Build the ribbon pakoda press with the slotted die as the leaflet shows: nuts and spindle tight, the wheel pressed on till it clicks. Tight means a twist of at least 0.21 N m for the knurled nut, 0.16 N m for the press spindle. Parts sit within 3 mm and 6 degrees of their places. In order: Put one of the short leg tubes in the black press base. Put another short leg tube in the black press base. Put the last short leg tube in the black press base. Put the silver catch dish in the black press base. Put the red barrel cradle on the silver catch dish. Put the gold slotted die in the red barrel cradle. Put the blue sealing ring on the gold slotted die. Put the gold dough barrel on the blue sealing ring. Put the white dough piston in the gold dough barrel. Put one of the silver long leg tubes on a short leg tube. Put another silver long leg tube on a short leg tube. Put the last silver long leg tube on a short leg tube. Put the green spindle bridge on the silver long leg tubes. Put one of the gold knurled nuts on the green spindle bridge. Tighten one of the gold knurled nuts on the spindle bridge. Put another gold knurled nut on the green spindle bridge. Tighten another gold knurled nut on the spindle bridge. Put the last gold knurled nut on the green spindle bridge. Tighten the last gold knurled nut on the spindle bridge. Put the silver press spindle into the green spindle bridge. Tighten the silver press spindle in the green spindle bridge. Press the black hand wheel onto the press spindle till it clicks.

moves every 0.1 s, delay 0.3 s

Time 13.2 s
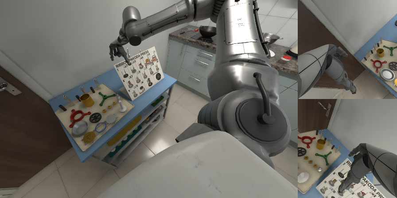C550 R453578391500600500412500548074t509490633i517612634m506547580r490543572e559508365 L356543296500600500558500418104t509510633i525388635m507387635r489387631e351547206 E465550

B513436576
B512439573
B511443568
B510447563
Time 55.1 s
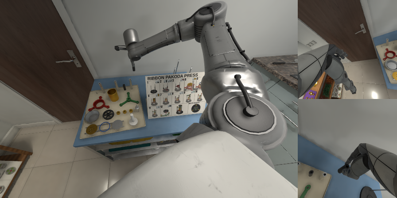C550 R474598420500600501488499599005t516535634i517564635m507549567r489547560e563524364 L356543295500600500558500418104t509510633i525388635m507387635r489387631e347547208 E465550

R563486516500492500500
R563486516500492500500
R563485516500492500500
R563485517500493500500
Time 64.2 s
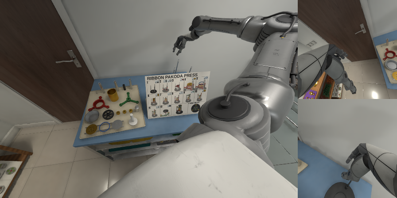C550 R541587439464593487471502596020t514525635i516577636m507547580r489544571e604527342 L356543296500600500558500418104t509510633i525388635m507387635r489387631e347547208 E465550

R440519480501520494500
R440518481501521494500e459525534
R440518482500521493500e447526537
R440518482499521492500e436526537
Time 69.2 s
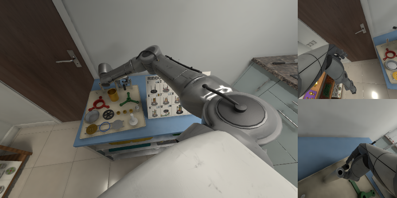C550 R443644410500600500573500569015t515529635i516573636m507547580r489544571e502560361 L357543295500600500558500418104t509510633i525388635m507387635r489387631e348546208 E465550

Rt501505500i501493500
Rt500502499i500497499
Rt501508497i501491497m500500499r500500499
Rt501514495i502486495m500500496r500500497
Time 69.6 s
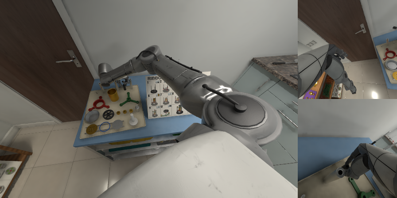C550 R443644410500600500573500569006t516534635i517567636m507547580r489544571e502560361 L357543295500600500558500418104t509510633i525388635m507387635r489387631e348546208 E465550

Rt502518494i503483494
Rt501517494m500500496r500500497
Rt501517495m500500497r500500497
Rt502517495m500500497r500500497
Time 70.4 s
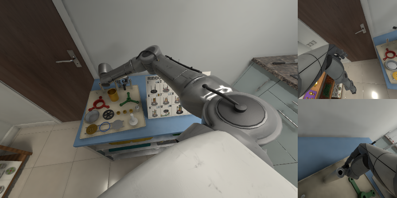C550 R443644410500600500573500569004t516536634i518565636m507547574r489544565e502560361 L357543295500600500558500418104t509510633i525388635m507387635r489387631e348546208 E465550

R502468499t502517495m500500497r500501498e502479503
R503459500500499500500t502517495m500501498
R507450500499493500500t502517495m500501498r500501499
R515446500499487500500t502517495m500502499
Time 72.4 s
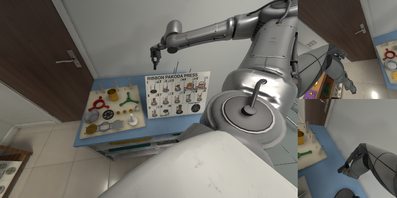C550 R513590413501600500429500571005t516536634i518565636m507549568r489546560e601518341 L356543296500600500558500418104t509510633i525388635m507387635r489387631e347547208 E465550

R548489501499480501500
R540495501499486501500
R526503501499492500500
R512510500499497499500
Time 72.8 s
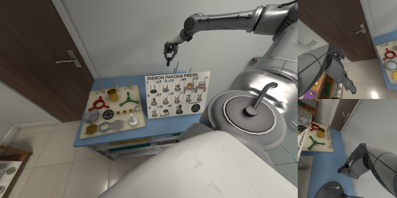C550 R536584414500600501408500538005t516536634i518565636m507549568r489546560e608517334 L356543296500600500558500418104t509510633i525388635m507387635r489387631e347547208 E465550

R503510499
hold
hold
R500499498
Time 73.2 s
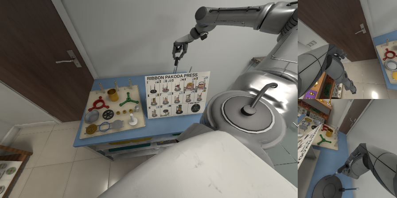C550 R545586414499600500404499529005t516536634i518565636m507549568r489546560e608518334 L356543296500600500558500418104t509510633i525388635m507387635r489387631e347547208 E465550

hold
R500501499
R499503499501500501500
R499504499
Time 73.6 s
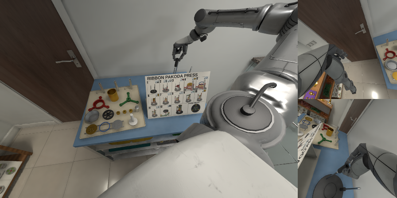C550 R545587414500600500404500529005t516536634i518565636m507549568r489546560e608518334 L356543296500600500558500418104t509510633i525388635m507387635r489387631e347547208 E465550

R499504498501500501500
R500503498
R500502499
R500502499
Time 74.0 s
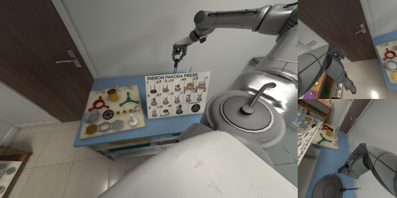C550 R545589414499600500404499529005t516536634i518565636m507549568r489546560e608518334 L356543296500600500558500418104t509510633i525388635m507387635r489387631e347547208 E465550

R499503499
R500503498
R500503498
R500503498
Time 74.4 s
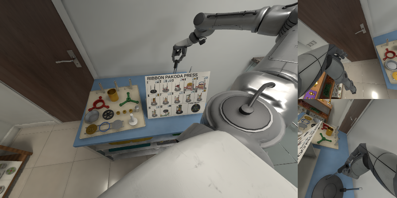C550 R545590415498600501404498529005t516536634i518565636m507549568r489546560e608518334 L356543296500600500558500418104t509510633i525388635m507387635r489387631e347547208 E465550

hold
R500500499
hold
hold
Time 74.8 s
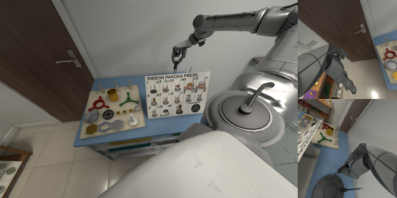C550 R545592414498600501404498529005t516536634i518565636m507549568r489546560e608518334 L356543296500600500558500418104t509510633i525388635m507387635r489387631e347547208 E465550

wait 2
R499498498
R498498497t504516495
Rt504516495
Rt505516495
Rt505516495
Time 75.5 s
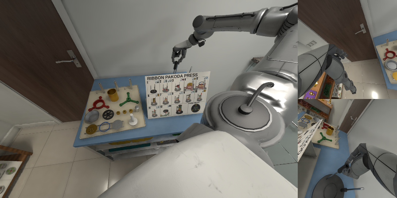C550 R544592414498600501404498529005t516536634i518565636m507549568r489546560e608518334 L356543296500600500558500418104t509510633i525388635m507387635r489387631e347547208 E465550

Rt505516495
R500500499t505515495i501484494
R500507500498500501500t505514496i501485495
R501515500496500501500t505513496i501486495
R501519501494500502500t505513496i502487496
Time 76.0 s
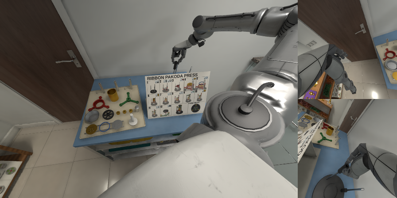C550 R544592414498600501404498529005t516536634i518565636m507549568r489546560e608518334 L356543296500600500558500418104t509510633i525388635m507387635r489387631e347547208 E465550

R501519501492500503500t505512496i502488496e485504517
R500516501491500503500t505512496
R500514500490500503500t505512497
R500514500490500503500t504512497
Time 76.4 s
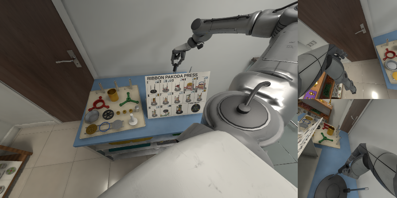C550 R545599415496600494404498529005t516536634i517565636m507549567r489546560e604520340 L356543296500600500558500418104t509510633i525388635m507387635r489387631e347547208 E465550

R500514501490500503500t504511497
R501513501490500503500t504512497
R501514500490499503500t504512497i501489497
R500515500490499503500t504512497e483522518
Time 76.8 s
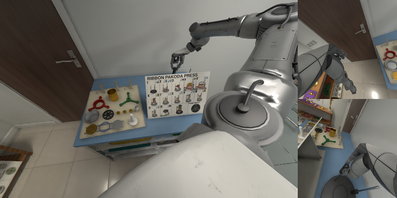C550 R545606415491597479404498529005t516535634i517565635m507549567r489546560e598524346 L356543296500600500558500418104t509510633i525388635m507387635r489387631e347547208 E465550

R500518501490500503500t504512497e484527516
R500525500492500502500t504511497e487531513
R500531500495500501500t504511497e489532510
R500535499t504511497e492532508
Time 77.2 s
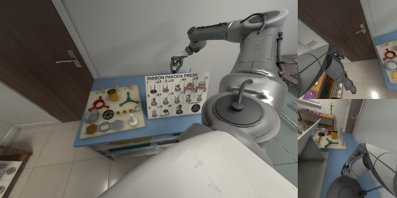C550 R545613415487593464404498529005t516536634i517566636m507549567r489546560e592532353 L356543296500600500558500418104t509510633i525388635m507387635r489387631e347547208 E465550

R500536498t504511497
R499536498t504511497
R499533499t504511497e496534501
R500526498500500500500t504511497e499534499
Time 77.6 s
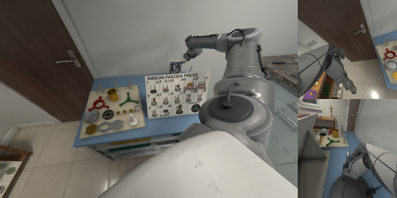C550 R545626415486590458404498529005t516536634i517565636m507549567r489546560e588545356 L356542295500600500558500418104t509510633i525388635m507387635r489387631e347546208 E465550

R501518498t504511497e497524500
R500508499t504511497i502489496
R499502498t504511497
Rt504511496
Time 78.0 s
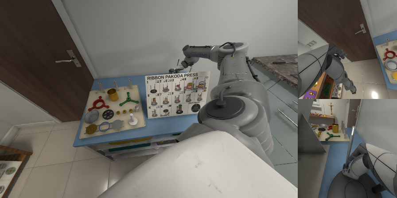C550 R545640415486589458404498529005t516536634i517565636m507549567r489546560e587557356 L356542295500600500558500418104t509510633i525388635m507387635r489387631e347546208 E465550

Rt504511497
Rt503508498i501491498
Rt501503499i500497499
Rt500499500i500501500
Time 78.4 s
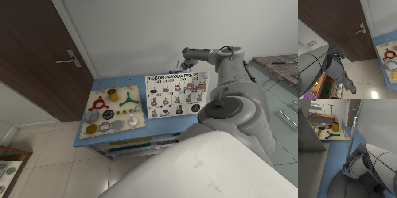C550 R545641415486590458404498529005t516536634i517565635m507549567r489546560e588557356 L356543295500600500558500418104t509510633i525388635m507387635r489387631e347546208 E465550

hold
Rt500499500i500501500
Rt500499500
Rt500497500i500503500
Rt499494500i500506500m500499503r500499503
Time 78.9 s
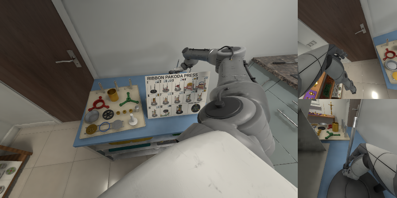C550 R545641415486590458404498529008t516534634i517567636m507549567r489546560e587557356 L356543295500600500558500418104t509510633i525388635m507387635r489387631e347546208 E465550

Rt499492500i500508500m500499505r500499506
Rt499494500m500499509r500499506
Rr500499506
Rm500500506r500499505
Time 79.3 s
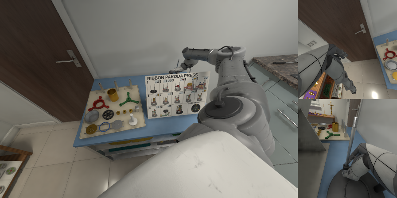C550 R545641415486590458404498529016t515528634i517573636m507548570r489545563e587557356 L356543295500600500558500418104t509510633i525388635m507387635r489387631e347546208 E465550

R500497499r500499504
R500489499m500500502
R500477499m500500502e508492495
R500463498
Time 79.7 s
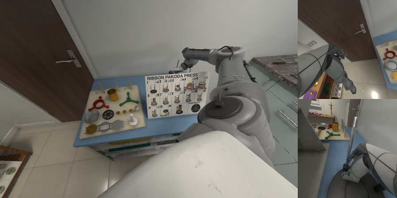C550 R545641415486590458404498529020t514525634i517576636m507547578r489544570e587557356 L356543295500600500558500418104t509510633i525388635m507387635r489387631e347546208 E465550

R500453498
R499442499
R499435499t500499500i500501500
R499432499t499495500i499505500
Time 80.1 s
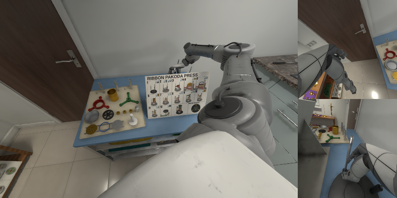C550 R545628415486590459404498529020t514525634i517576636m507547580r489544571e593550353 L356543295500600500558500418104t509510633i525388635m507387635r489387631e347546208 E465550

R498433497t499492500i500508500e504472495
R487439491501497500500t498490500i499510500e503474494
R472450484502493500500t498489500i500511500e500482497
R456473476502491499500t498489500i500511500e496490501
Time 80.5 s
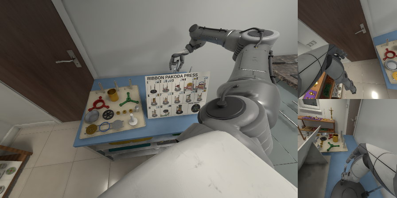C550 R544600415486590459404498529027t514521634i516580636m507547580r489544571e597537350 L356543295500600500558500418104t509510633i525388635m507387635r489387631e347547208 E465550

R445495471503490499500t498489500i500511500
R441511469504488500500t498489500i500511500
R441518469504487500500t498489499i500511499
R442521469505486500500t498489499i500510499
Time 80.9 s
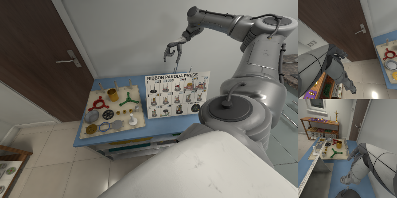C550 R528587406492592461401499517047t512508634i516594636m507547580r489544571e597531349 L356542296500600500558500418104t509510633i525388635m507387635r489387631e347546208 E465550

R443521468505485501500t498489499i500511499e476513518
R443520468506484501500e472514519
R442520468506484501500e467516520
R442521468506483502500e463519520
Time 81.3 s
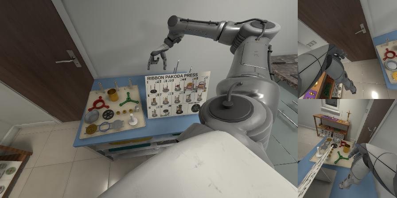C550 R503596394501594466400499496068t509494634i516608635m507547580r489544571e590536355 L356543295500600500558500418104t509510633i525388635m507387635r489387631e347546208 E465550

R443520469506483502500e458519520
R444520469506483502500e455519518
R444520468507483503500e453519516
R444521468507483503500
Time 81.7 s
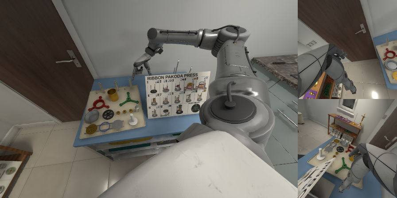C550 R479605381507597476404499471073t509490633i516612634m507547580r489544571e575542363 L356543295500600500558500418104t509510633i525388635m507387635r489387631e347546208 E465550

R444520468506483503500
R444520469505483504500
R445521469505484504500e441519503
R445521469505485504500e440516499
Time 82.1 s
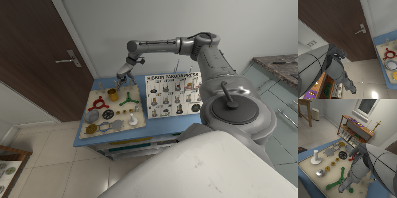C550 R455614368509599486415500447074t509490633i516612634m507547580r489544571e554550369 L356542295500600500558500418104t509510633i525388635m507387635r489387631e347546208 E465550

R445520469505486504500
R445520470504487504500
R446520470503488504500
R447522471503489504500e441518480
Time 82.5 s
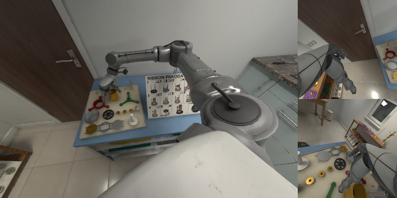C550 R431623355506600495430500429074t509490633i516612634m507547580r489544571e529558368 L357542295500600500558500418104t509510633i525388635m507387635r489387631e348546208 E465550

R450523473503491504500e443515477
R459522477502494503500
R469521483502496503500
R484519491
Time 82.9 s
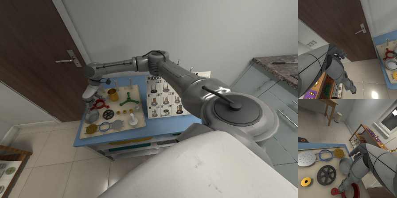C550 R407633343502600499443500418074t509490633i516612634m507547580r489544571e504566361 L357543295500600500558500418104t509510633i525388635m507387635r489387631e348546208 E465550

R496517498501499501500
R501510501
hold
hold
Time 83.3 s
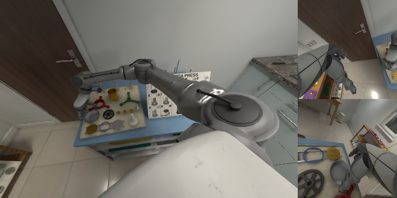C550 R398642339501600500446501416074t509490633i516612634m507547580r489544571e494571354 L357543295500600500558500418104t509510633i525388635m507387635r489387631e348546208 E465550

hold
hold
hold
R504500501
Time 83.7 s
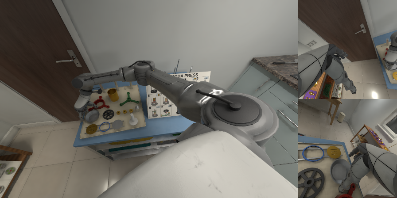C550 R398643339500600501446501416074t509490633i516612634m507547580r489544571e493572354 L357543295500600500558500418104t509510633i525388635m507387635r489387631e348546208 E465550

hold
hold
hold
hold
hold
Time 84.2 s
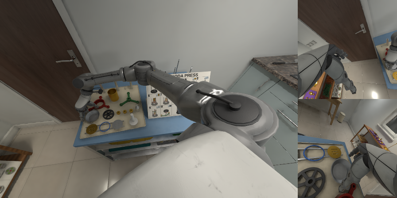C550 R399643339500600501446501416074t509490633i516612634m507547580r489544571e494572354 L357543295500600500558500418104t509510633i525388635m507387635r489387631e348546208 E465550

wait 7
R502500500
R502507500
R502514499499500501500
R501517498
R501515499
R502509500
hold
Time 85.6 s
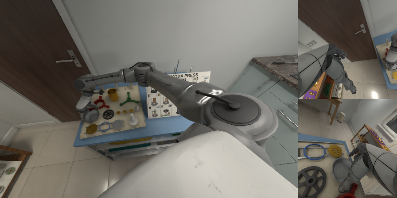C550 R399647339500600500446500416074t509490633i516612634m507547580r489544571e494576353 L357543295500600500558500418104t509510633i525388635m507387635r489387631e348546208 E465550

hold
Rt501504501i500493502
Rt501507501i500490502
R501499499i500491501
